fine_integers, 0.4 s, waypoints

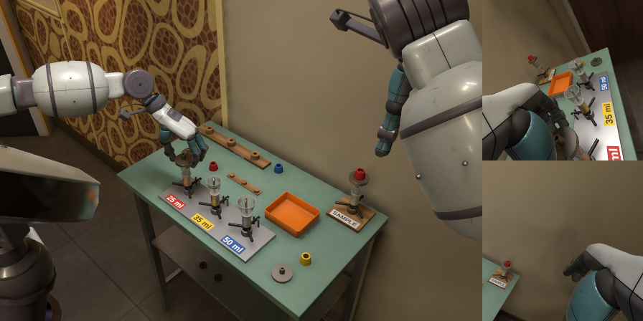R 678 -143 544, 0 0 -100, 100 0 0, 119, tips 21 -13 152, 30 130 154, 6 130 155. L 614 465 154, 1 0 -100, -55 83 0, 46, tips 21 -25 153, 34 -91 154, 8 -92 155. Base. Camera 120 -386 934, 50 59 -63, 75 -66 -2
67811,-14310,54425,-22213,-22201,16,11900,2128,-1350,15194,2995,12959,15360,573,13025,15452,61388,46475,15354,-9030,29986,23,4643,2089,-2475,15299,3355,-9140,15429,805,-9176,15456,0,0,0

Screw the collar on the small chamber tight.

67831,-14299,54448,-22210,-22199,15,11900,2126,-1344,15195,2996,12954,15362,572,13023,15453,61482,46583,15466,2858,31290,39,3181,2295,-5389,14564,3190,-7644,15137,797,-7633,15026,1,1,-3
